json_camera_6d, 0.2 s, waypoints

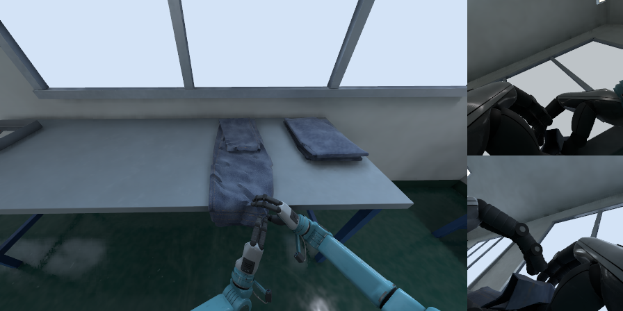R 76 178 528, -91 -7 41, -19 -81 -56, 32, tips 15 24 124, 21 70 125, 4 70 125. L 92 226 505, 37 -61 70, 0 75 66, 43, tips 15 -17 124, 21 -75 125, 4 -75 126. Base. Head 0 40. Camera 490, 0 -77 -64
{"right": {"position": [0.076, 0.178, 0.528], "rotation": [-0.377, 0.584, -0.719, -0.189, -0.809, -0.557], "gripper": 0.032, "thumb": [0.015, 0.024, 0.124], "index": [0.021, 0.070, 0.125], "middle": [0.004, 0.070, 0.125]}, "left": {"position": [0.092, 0.226, 0.505], "rotation": [0.928, 0.244, -0.281, 0.002, 0.753, 0.658], "gripper": 0.043, "thumb": [0.015, -0.017, 0.124], "index": [0.021, -0.075, 0.125], "middle": [0.004, -0.075, 0.126]}, "base": [0.000, 0.000, 0.000], "head": [0.000, 0.699]}

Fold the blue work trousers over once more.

{"right": {"position": [0.076, 0.178, 0.528], "rotation": [-0.377, 0.584, -0.719, -0.189, -0.809, -0.557], "gripper": 0.031, "thumb": [0.015, 0.024, 0.124], "index": [0.021, 0.070, 0.125], "middle": [0.004, 0.071, 0.125]}, "left": {"position": [0.091, 0.221, 0.501], "rotation": [0.928, 0.244, -0.282, 0.002, 0.753, 0.658], "gripper": 0.028, "thumb": [0.015, -0.028, 0.124], "index": [0.021, -0.069, 0.125], "middle": [0.004, -0.069, 0.126]}, "base": [0.000, 0.000, 0.000], "head": [0.000, 0.699]}
